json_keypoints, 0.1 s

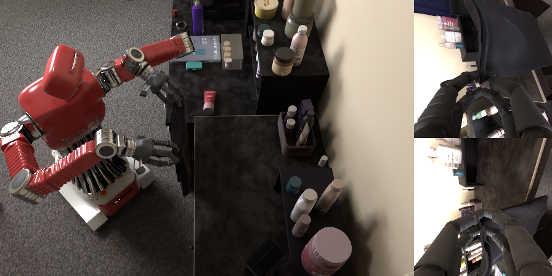R 719 92 244, 55 67 -50, -31 -39 -87, 0, tips 18 -3 147, 18 7 148, -18 7 148, -18 -10 148. L 560 271 246, 87 18 -46, -46 -9 -89, 1, tips 19 7 147, 18 -11 147, -18 -5 147, -18 4 147. Camera 1248 -284 1300, -39 40 -83, 72 70 0
{"right": {"points": [653.3, 10.5, 303.5, 722.0, 95.4, 252.8, 715.8, 87.7, 235.4], "thumb": [18.4, -2.7, 146.9], "index": [18.4, 6.6, 147.8], "middle": [-18.4, 6.6, 148.3], "ring": [-18.4, -9.9, 148.1]}, "left": {"points": [455.8, 249.3, 301.9, 555.1, 269.8, 236.7, 564.8, 271.7, 255.7], "thumb": [19.0, 6.6, 147.3], "index": [18.4, -10.8, 147.5], "middle": [-18.4, -4.9, 146.6], "ring": [-18.4, 4.5, 146.8]}}

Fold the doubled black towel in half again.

{"right": {"points": [653.2, 10.5, 303.7, 722.0, 95.3, 253.1, 715.7, 87.5, 235.5], "thumb": [18.4, 22.7, 130.5], "index": [18.4, -31.3, 122.0], "middle": [-18.4, -33.0, 120.6], "ring": [-18.4, 29.7, 122.3]}, "left": {"points": [455.7, 249.3, 302.0, 555.3, 269.8, 237.4, 564.4, 271.6, 255.2], "thumb": [17.9, -20.2, 130.6], "index": [18.4, 28.6, 122.9], "middle": [-18.4, 29.6, 123.1], "ring": [-18.4, -30.0, 122.3]}}
